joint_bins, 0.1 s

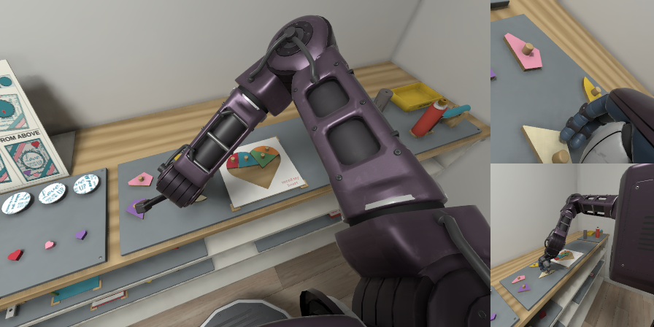R joints 102 15 -127 120 45 -71 124, 446 2 36, 0 0 -100, 100 -4 0, 25, tips 12 21 104, 20 58 106, 5 58 105, -8 34 56, -17 32 50. Torso joints 631. Base. Head -22 52. Camera 121 -29 525, 57 -23 -79, -37 -93 0

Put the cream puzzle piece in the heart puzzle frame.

128 128 128 129 127 128 128 79 128 128 128 128 128 128 128 128 128 128 128 128 128 128 128 128 128 128 128 128 128
